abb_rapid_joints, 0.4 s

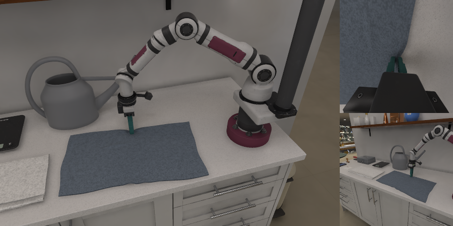R joints 18 54 83 -13 50 -24, 452 -145 925, 0 0 -100, -12 -99 0, 9. Camera 526 699 1628, -22 -77 -60, -96 28 -1
MoveAbsJ [17.7,54.1,82.7,-13.4,50.3,-23.8], vmax, fine, tool0;
g_MoveTo 8.7;

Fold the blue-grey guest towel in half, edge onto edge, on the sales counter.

MoveAbsJ [17.7,54.3,82.7,-13.4,50.1,-23.7], vmax, fine, tool0;
g_MoveTo 0.0;
